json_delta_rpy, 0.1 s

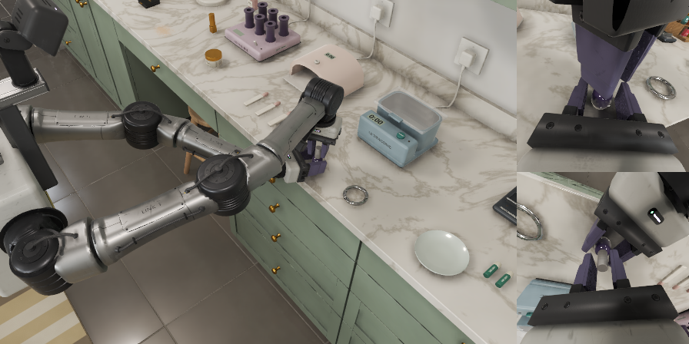R 723 -239 68, 0 0 -100, -52 85 0, 24. L 721 -240 26, 94 -29 -17, -29 -96 0, 45. Base. Camera 131 -868 927, 36 56 -74, 82 -57 -3

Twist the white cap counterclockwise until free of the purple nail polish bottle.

{"right": {"grip": 0.00}, "left": {"grip": 0.05}}
